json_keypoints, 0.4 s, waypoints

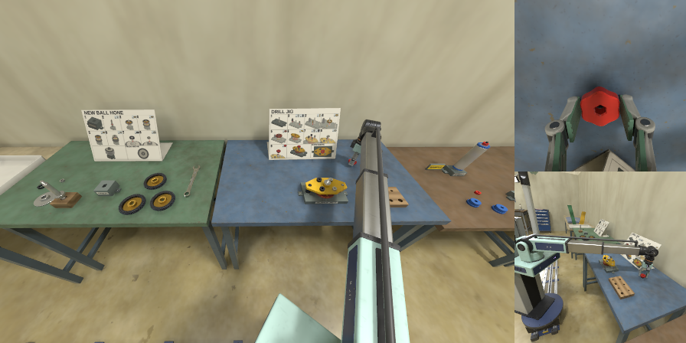R 987 174 28, 0 0 -100, -100 6 0, 46. Base. Camera 22 216 716, 58 40 -71, 56 -83 0
{"arm": {"points": [987.2, 174.3, 148.1, 1020.2, 172.1, 28.2, 954.5, 175.9, 28.1]}, "base": [0.0, 0.0, 0.000]}

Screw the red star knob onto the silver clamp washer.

{"arm": {"points": [987.8, 172.4, 171.2, 1016.5, 171.3, 51.3, 959.7, 174.8, 51.2]}}
